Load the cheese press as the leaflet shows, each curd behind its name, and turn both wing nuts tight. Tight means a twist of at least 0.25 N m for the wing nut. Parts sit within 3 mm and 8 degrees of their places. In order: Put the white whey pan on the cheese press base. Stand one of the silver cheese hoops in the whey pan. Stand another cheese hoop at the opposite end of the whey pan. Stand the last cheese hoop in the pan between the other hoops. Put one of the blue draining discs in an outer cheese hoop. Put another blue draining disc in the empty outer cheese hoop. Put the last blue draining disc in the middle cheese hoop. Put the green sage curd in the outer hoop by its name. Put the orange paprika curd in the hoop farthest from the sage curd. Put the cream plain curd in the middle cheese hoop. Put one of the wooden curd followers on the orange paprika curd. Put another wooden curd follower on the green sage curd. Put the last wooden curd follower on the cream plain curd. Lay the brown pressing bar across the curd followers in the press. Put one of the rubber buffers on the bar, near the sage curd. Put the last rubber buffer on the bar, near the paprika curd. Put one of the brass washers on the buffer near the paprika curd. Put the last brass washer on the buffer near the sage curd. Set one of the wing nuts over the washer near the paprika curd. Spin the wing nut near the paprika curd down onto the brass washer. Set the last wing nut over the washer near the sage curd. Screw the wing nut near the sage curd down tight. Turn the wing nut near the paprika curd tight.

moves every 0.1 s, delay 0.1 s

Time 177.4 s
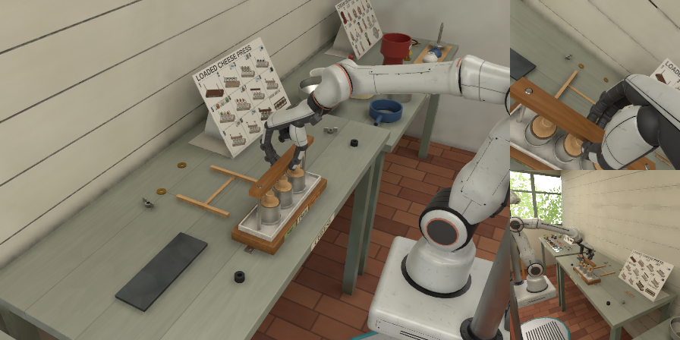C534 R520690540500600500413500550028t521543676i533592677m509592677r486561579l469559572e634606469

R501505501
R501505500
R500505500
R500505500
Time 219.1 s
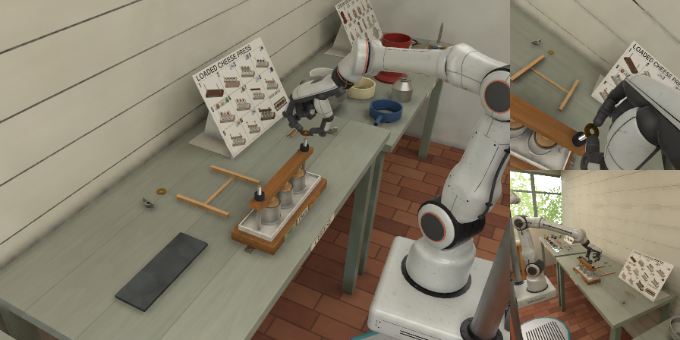C534 R538685571497600502415497553009t524544655i525586657m509564589r485561579l469560572e623604470

R501505500
R501506500500500501500
R501506500
R501505500
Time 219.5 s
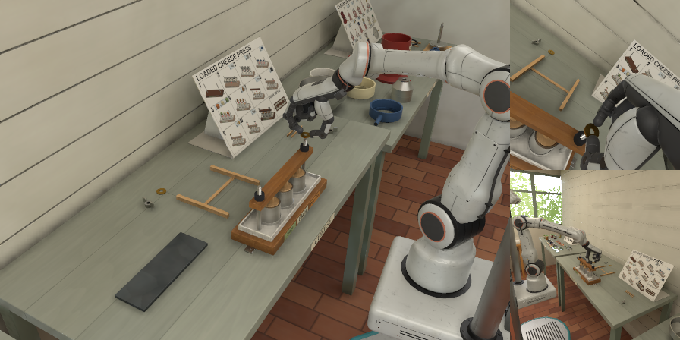C534 R538687571496600502415496553009t524544655i525586657m509564589r485561579l469560572e623604470

R501505500500500501500
R501505500
R501506500
R500506500
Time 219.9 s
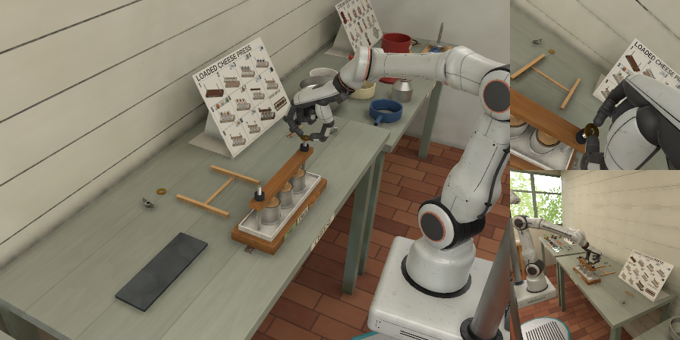C534 R538690571495600502415495552009t524544654i525586657m509564589r485561579l469560572e623604470

R500506500
R500505500
R500505500
R500505500
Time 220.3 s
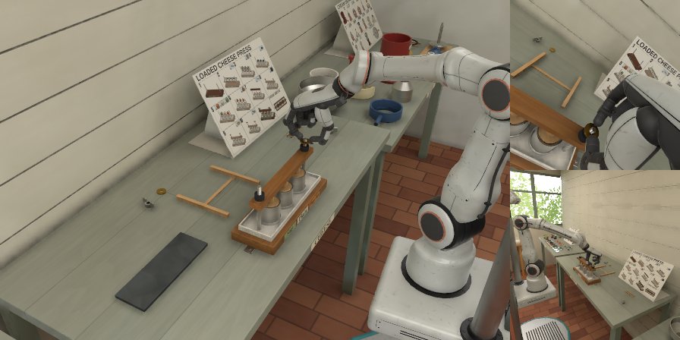C534 R538692571495600502415495552009t524544654i525586657m509564589r485561579l469560572e622604470

R501505500
R501505500
R500504500
R500502500
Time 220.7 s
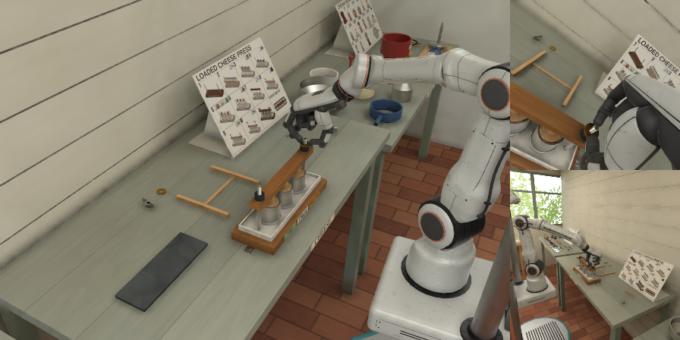C534 R538695571495600502415495552009t524544654i525586657m509564589r485561579l469560572e622604471

hold
hold
Rt500504499i501496498
Rt500499500i500499500
Ri500501500
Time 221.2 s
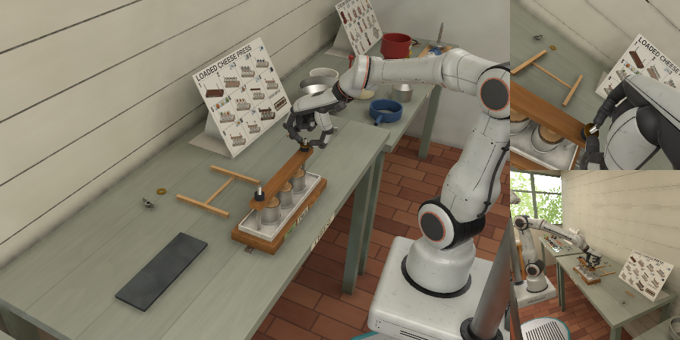C534 R538695571495600502415495552009t524544655i525586657m509564589r485561579l469560572e622604471

Rt500498500i500502500
Rt500497500i500503500
Rt500496500i499506500m500499503r500499502l500499502
Ri499506500m500499508
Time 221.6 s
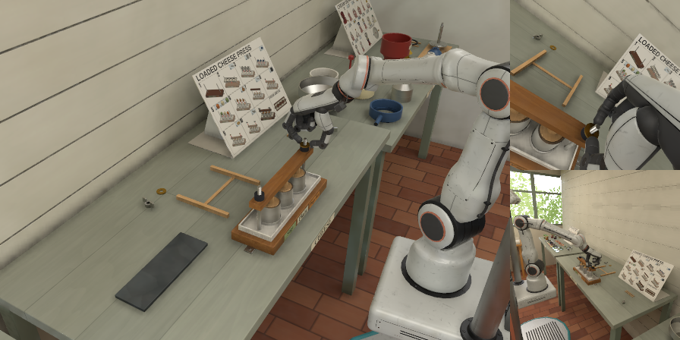C534 R538695571495600502415495552013t524542655i525589657m509564589r485561579l469560572e622604471

Rm500497510r500497508l501497507
Ri500501500m500499510r500498506l502496506
Rm500500508r501496506l501498507
R500493500t500501500r501498505l501499506
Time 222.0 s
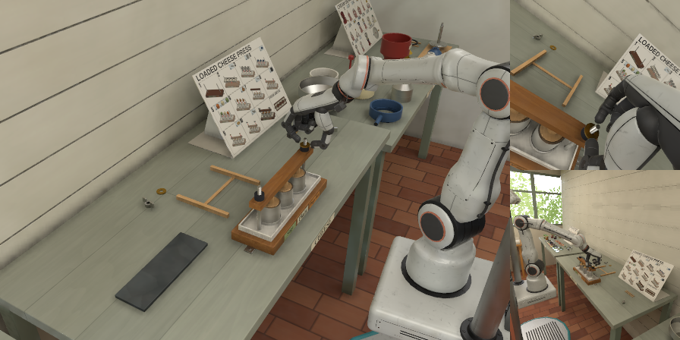C534 R538695571495600502415495552017t524539655i524594657m509561601r486558587l470556579e622604471

R500480500500499500500m500501503r500499504l500501504
R491473499500497500500l500500502
R473478498500495500500r500501502
R457487498500494499500r500501502
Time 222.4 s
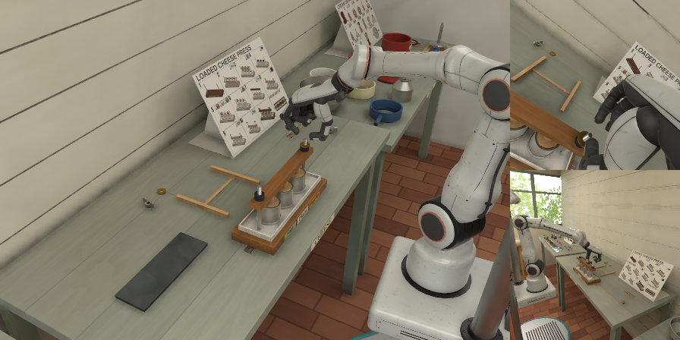C534 R535687571495600502414494550017t524540655i524593657m509562605r486556592l469556584e622604470

R449495497500493499500r500501502
R446499497500493500500
R445500497500493501500
R446500497500493502500
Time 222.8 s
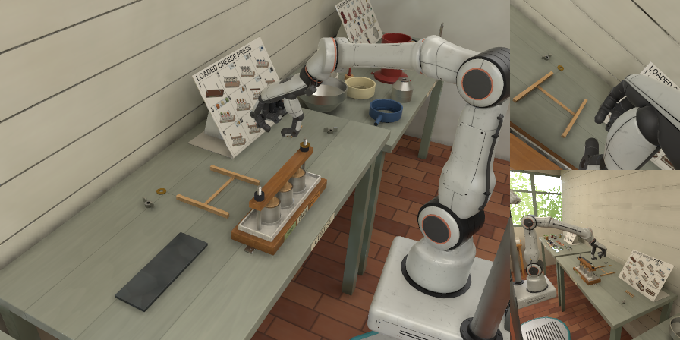C534 R513685570497600501409497541017t524540655i524593657m509562605r486557594l469556584e615603482

R445500496500493502500
R445501496500493502500
R445502496500493502500
R446506497500493502500
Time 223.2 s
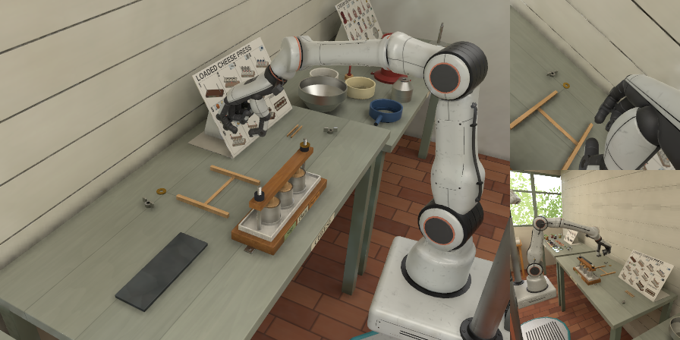C534 R492685569497600501405497533017t524540655i524593657m509562605r486557594l469556584e603605494

R448511497500493502500
R449519496500493502500
R453525496500494502500
R456530497501494502500
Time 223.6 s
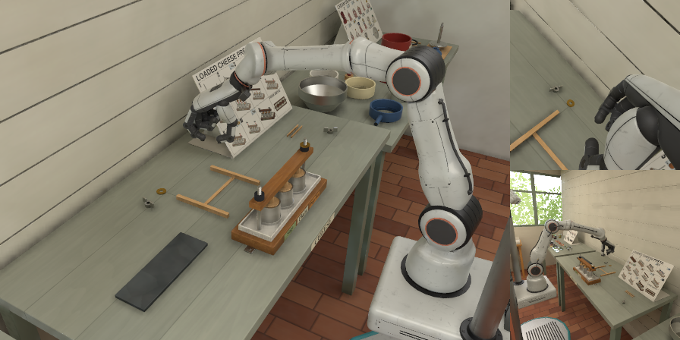C534 R467692567498600500402498521017t524540655i524593657m509562605r486557594l469556584e586611504

R458533498501494502500
R458535497500494502500
R459536497500494502500
R460535497500494502500
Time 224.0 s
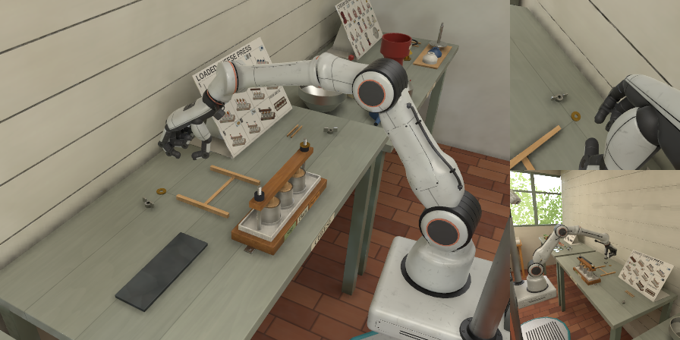C534 R448706567498600500401498512017t524540655i524593657m509562605r486557594l469556584e570621511

R461535498500495502500
R466530498501496502500
R473524498501496502500
R483514499
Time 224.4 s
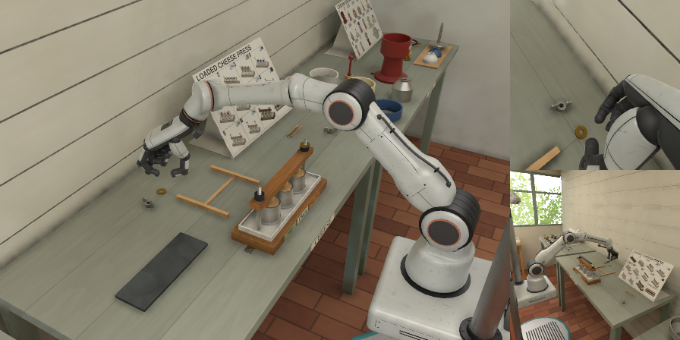C534 R433720565499600500400499504017t524540655i524593657m509562605r486557594l469556584e556636517

R493507500500499502500
hold
hold
hold
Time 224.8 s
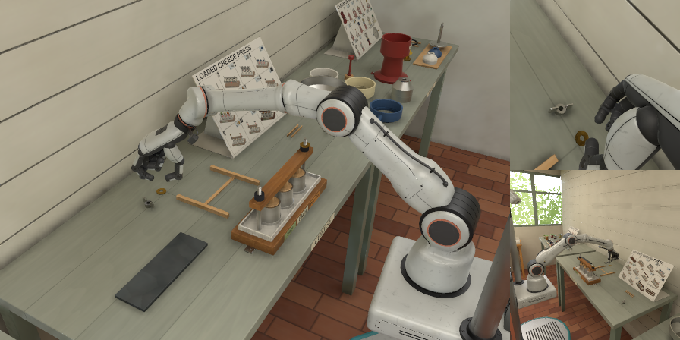C534 R429723565497600500400497502017t524540655i524593657m509562605r486557594l469556584e552640518

hold
R500507499
R499515499
R500521499
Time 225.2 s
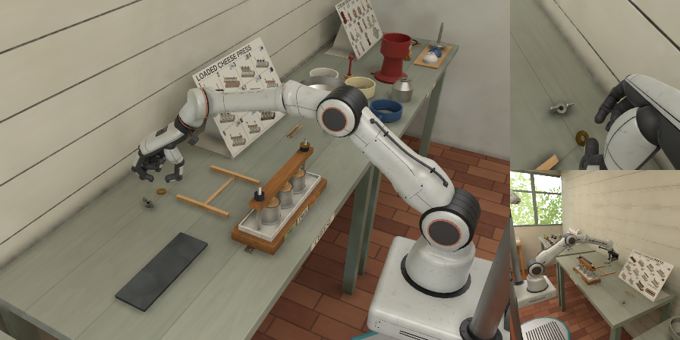C534 R429724565497600500400497503017t524540655i524593657m509562605r486557594l469556584e552640518

R501520500
R501516500
R501511500
hold
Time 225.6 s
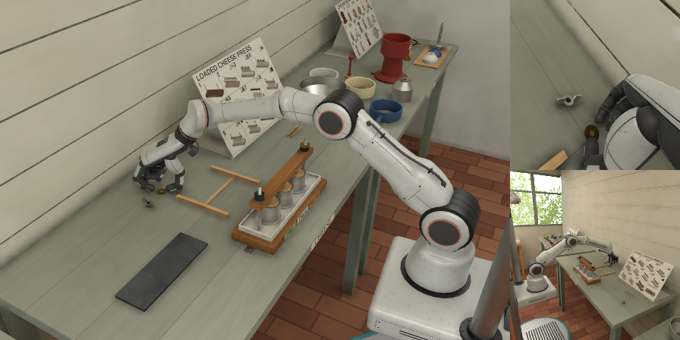C534 R429734565497600500400497502017t524540655i524593657m509562605r486557594l469556584e551643519

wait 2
Rt500504500i500495500
R501500499
Rt500504500i500495500
Ri501495500
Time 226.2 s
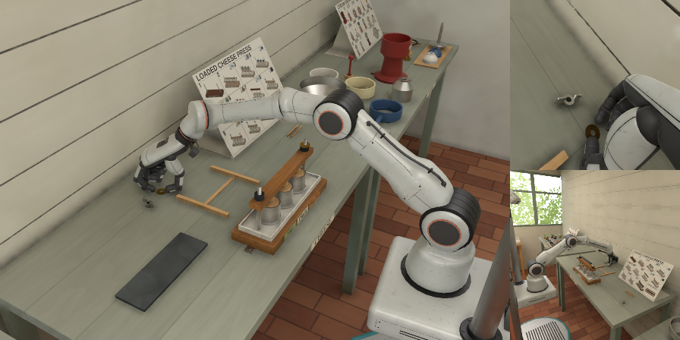C534 R429734565497600499400497503012t524543654i525590656m509562605r486557594l469556584e551643519

Rt500502500i501495500
Rt500499500i500499500
Rt500501499i500498499m500500499r500500499l501500500
R502500500t501504498i501496498m500500496r500500496l501501497
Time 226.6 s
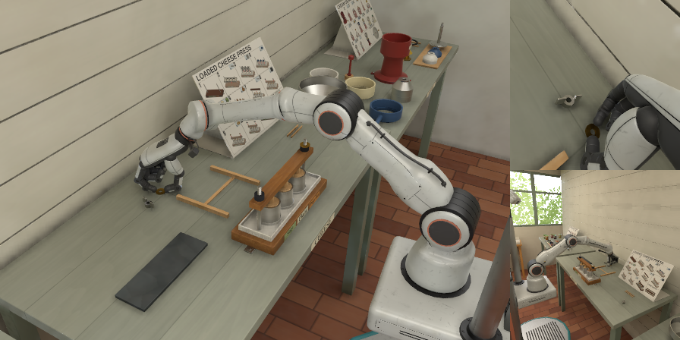C534 R429734565497600500400497503009t524544654i525587657m509562605r486557594l469556584e551643519

Rt501506497i501494497m500499495l501501496
R501499500m500500495r500500496
Rt501508497i501492497m500500495r500500496l501501497
Rt501507498i501494498m500500496r500500496l501501497
